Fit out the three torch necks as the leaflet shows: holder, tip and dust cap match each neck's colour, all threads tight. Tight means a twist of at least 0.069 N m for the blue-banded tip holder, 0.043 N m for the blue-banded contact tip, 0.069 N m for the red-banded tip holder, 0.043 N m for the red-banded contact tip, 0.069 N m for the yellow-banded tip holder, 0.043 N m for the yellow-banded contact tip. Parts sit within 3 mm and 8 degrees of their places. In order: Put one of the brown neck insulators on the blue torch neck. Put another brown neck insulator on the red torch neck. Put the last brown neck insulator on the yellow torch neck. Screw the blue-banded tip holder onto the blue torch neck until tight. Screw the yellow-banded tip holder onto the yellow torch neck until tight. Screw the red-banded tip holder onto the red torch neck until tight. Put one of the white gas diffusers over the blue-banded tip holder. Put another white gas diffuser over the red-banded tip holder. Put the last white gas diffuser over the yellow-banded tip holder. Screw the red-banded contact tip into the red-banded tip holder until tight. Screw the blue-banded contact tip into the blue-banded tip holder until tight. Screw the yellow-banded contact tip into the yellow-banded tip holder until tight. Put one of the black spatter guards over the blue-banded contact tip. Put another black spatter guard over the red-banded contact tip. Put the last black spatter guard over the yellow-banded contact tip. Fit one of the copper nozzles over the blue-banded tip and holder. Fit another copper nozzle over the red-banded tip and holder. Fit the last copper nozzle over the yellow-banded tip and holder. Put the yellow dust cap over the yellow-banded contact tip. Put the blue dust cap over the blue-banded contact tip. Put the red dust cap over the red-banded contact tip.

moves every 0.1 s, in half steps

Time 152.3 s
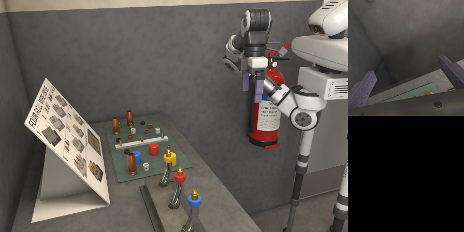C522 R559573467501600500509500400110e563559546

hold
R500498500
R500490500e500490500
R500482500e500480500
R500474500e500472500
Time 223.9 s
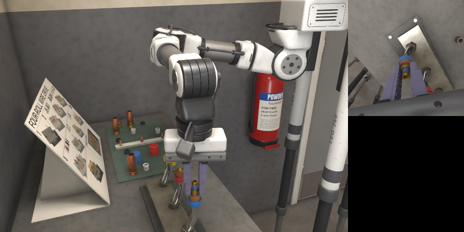C522 R506589366500600501401500512016e493529455

R501496497498610501500
R501496497498610501500
R501496497500612500500
R501496497500612500500
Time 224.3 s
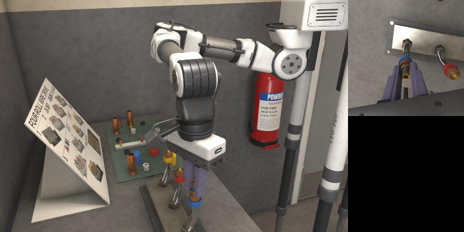C522 R506589366500600501434499575016e494525455

R501496497498610501500
R500496500498610501500
R500496500500610500500
R500496500500610500500
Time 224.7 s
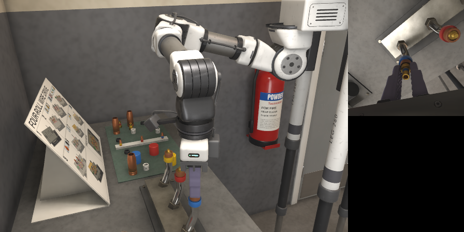C522 R506589366500600500521500598016e495520455

R500496500500612500500
R500496500500612500500
R501496502500604500510
R501496502502564499507
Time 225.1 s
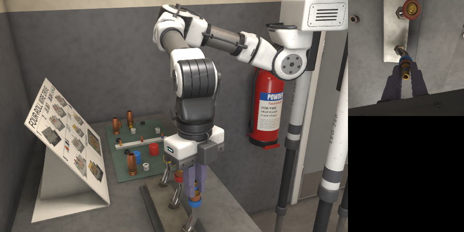C522 R506589366500600500586500552016e497514455

R501496502502522499500
hold
hold
hold
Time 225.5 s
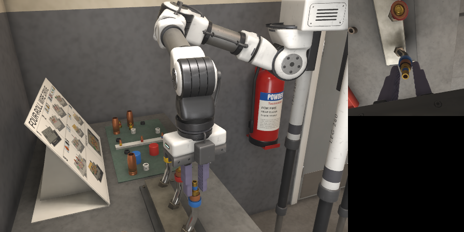C522 R506588366500600501590500543023e497513455

R500502500500500500500
hold
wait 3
R500502500
hold
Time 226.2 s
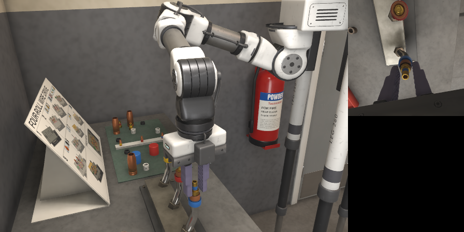C522 R506588366500600501590500543023e497513455

hold
hold
R500500500500454500500
R500500500500408500500e490528502
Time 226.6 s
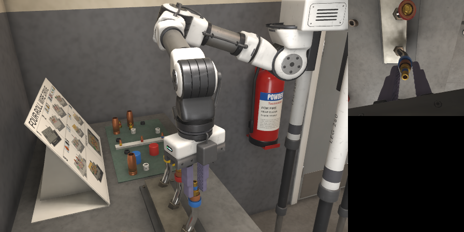C522 R506588366500600501578499563023e497514455

R499500498500390500500
R500500500500390500500
R500500500500390500500
R500500500500390500500
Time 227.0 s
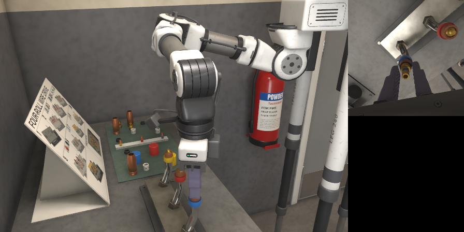C522 R506588366500600501507499600023e495520455

R499500498500388500500
R500502500500388500500
R500500500500390500500
R500500500500390500500e494528501
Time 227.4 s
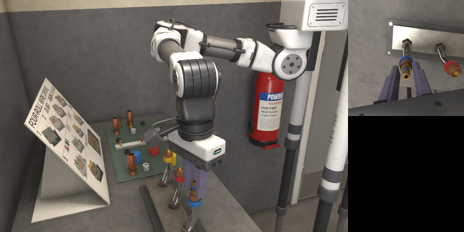C522 R506588366500600501431499572023e494525455

R500500500500390500500
R500500500500390500500
R500500500500388500500
R500500500500388500500
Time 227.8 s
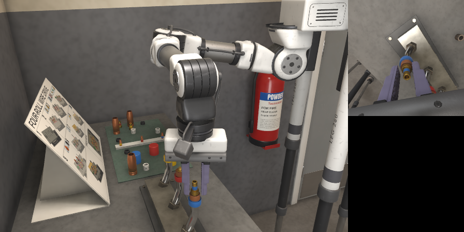C522 R506589366500600501400500497023e493529455

R500500500500390500500
R500500500500390500500
R500502500500390500500
R500500500500390500500
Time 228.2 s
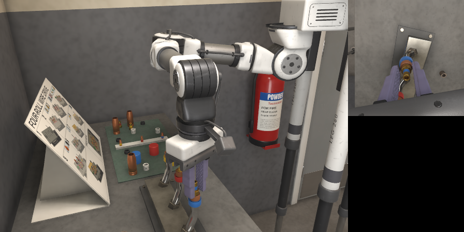C522 R506589366500600501427500431023e492532455

R500500500500388500500
R500500500502388499500e497522499
R500500500502390499500
R500500500500390500500
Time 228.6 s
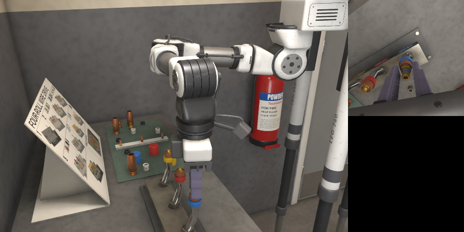C522 R506589366500600501502501400023e492536455

R500500500500390500500
R500500500500388500500
R500500500500388500500
R500502500500390500500
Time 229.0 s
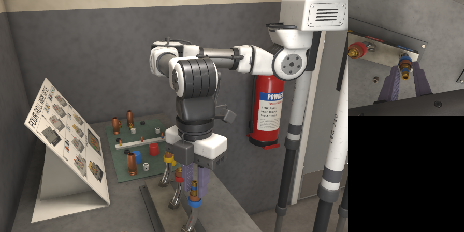C522 R506589366500600500582500442023e492538455

R500502500500390500500
R500500500500396500500
R500500500501434502500
hold
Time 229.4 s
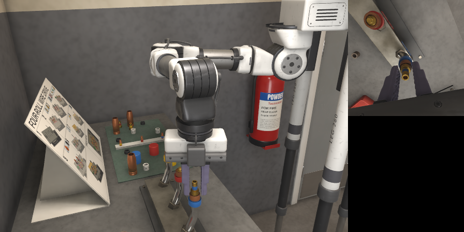C522 R506589366500600501600500499023e492539455

hold
R500500500500500500492
hold
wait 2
R500500500500500500492
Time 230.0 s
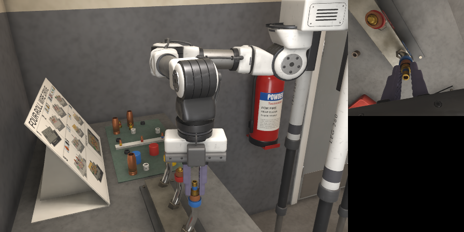C522 R506589366500600501600500499016e492538455

hold
hold
R502500499500500500493
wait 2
R502500499499544498500e500502500
R502498499499588498500
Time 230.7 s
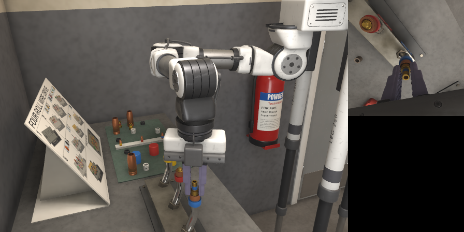C522 R506589366500600501597500477016e492539455

R502498499500604500500
R502498499500606500500
R502498499500606500500
R502498499500606500500e500496500
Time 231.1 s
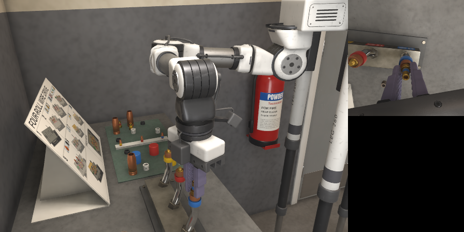C522 R506589366500600501553501415016e492536455

R502498499498606501500
R502496499498606501500
R502496499499604498500
R502496499499604498500
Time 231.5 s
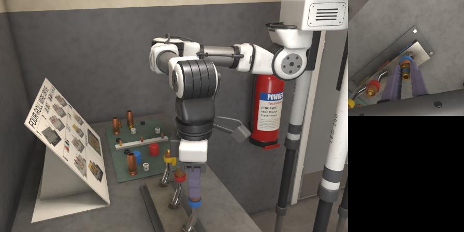C522 R506589366500600501477501403016e492535455

R501496497498606501500
R501496497498606501500
R501496497498606501500
R501496497498606501500
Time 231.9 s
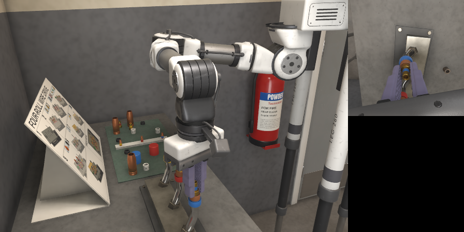C522 R506589366500600501415500448016e492532455

R501496497498604501500
R501496497498604501500
R501496497498606501500
R501496497498606501500
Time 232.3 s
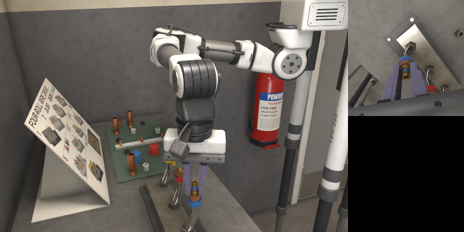C522 R506589366500600501401500514016e493529455

R501496497498606501500
R499496498498606501500
R499496498500606500500
R502496499500606500500
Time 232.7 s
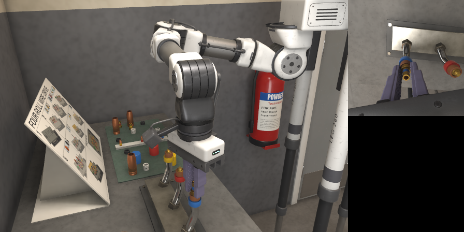C522 R505589366500600501448499585017e494525455

R502496499500604500500
R502498499500604500500
R501498497500606500500e504484500
R499498498498598501500
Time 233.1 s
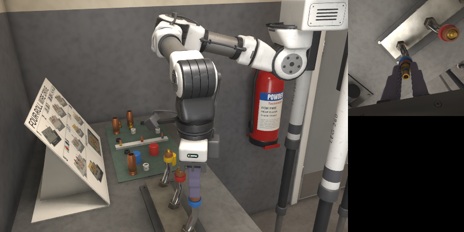C522 R506589366500600501523499597017e495521455

R499498498498562501500
R500498500500524500500
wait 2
R499498498500500500512
hold
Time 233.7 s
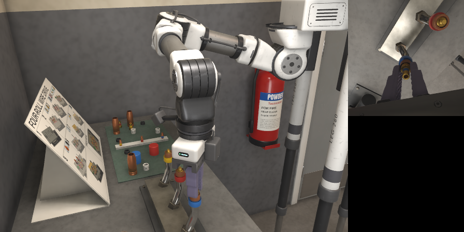C522 R506589366500600501541499591016e495519455

hold
hold
hold
hold
R501496502
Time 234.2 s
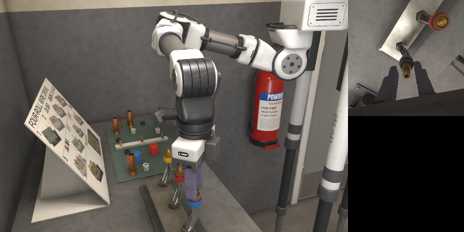C522 R506588366500600501540499591028e495519455

R501474502
R499448503500498500500
R495424509500490500500e507474515
R491412519500480500500e499496522
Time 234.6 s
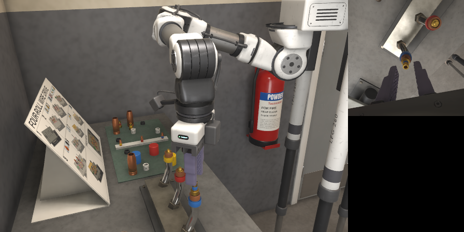C522 R505578366500600501537500593028e496515457

R481426549500468500500e495508551
R468452579500460500500e497506579
R463480597500456500500e499510593
R462500599502454499500e501522597
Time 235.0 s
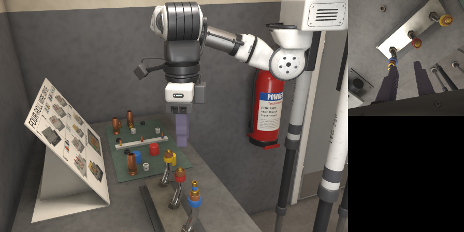C522 R500566381500600500510500599028e496516472

R462514599502454499500e510516597
R464518598500454500500e519512597
R464518598500454500500e522522594
R462518599502454499500e523534591
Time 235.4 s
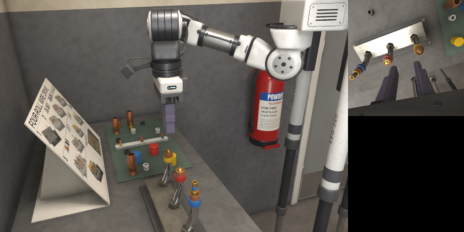C522 R493569400500600500480500598028e499521493

R462518599503454501500e526534585
R462518599501456502500e532534582
R462518599500456500500
R462518597502454499500
